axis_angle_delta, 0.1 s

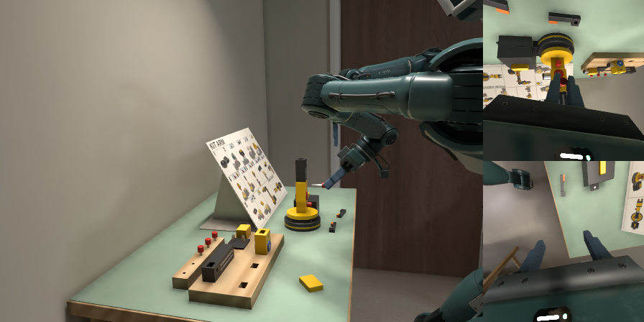R 431 -269 981, 0 0 -100, 95 31 0, 74. L 415 -56 889, 61 39 -68, -30 92 26, 14. Base. Camera 3 923 1164, 58 -79 -18, -81 -58 -5

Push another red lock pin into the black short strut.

right position: 0.0 0.0 0.0
left position: 0.2 0.1 0.0; gripper: 0.0
base: 0.0 0.0 0.0
